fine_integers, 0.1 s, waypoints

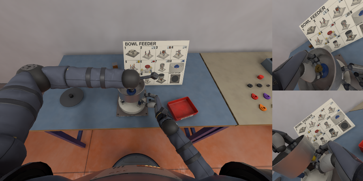R 468 -39 106, 46 84 -31, 88 -48 0, 15, tips 15 31 124, 23 60 125, 6 61 125, -10 43 56, -22 42 50. L 503 25 167, 0 -1 -100, -98 -20 0, 21, tips 15 -29 124, 24 -63 125, 6 -65 125, -10 -43 56, -22 -42 51. Base. Head 0 55. Camera 122 -1 680, 57 0 -82, 0 -100 0
46798,-3904,10648,-18459,-10904,-13424,1458,1492,3117,12401,2343,6013,12521,576,6137,12527,-980,4301,5552,-2243,4233,5047,50258,2472,16693,24306,-19854,109,2051,1542,-2875,12403,2365,-6338,12491,631,-6513,12499,-1045,-4299,5567,-2208,-4174,5083,0,0,0,-9,9590

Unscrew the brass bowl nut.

46879,-3881,10474,-18491,-10993,-13349,0,1577,4319,12064,2205,5619,12348,585,5343,12105,-991,4300,5558,-2213,4233,5050,50313,2631,16633,25291,-18693,21,630,1545,-4279,12000,2251,-5677,12280,572,-5747,12194,-1067,-4265,5576,-2135,-4076,5148,5,-1,3,-5,9464
